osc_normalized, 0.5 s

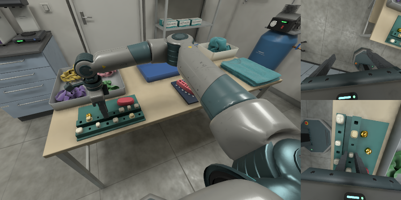R 576 -20 51, 0 0 -100, 99 -11 0, 29. L 441 422 264, 0 0 -100, 33 -94 0, 128. Base. Head -28 44. Camera 128 -36 518, 64 -34 -69, -46 -89 0

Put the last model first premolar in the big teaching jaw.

[0.006, 0.002, 0.001, 0.005, -0.002, -0.010, 1.00, 0.000, 0.000, 0.000, 0.000, 0.000, 0.000, -1.00, 0.000, 0.000, 0.000, 0.000, 0.000]
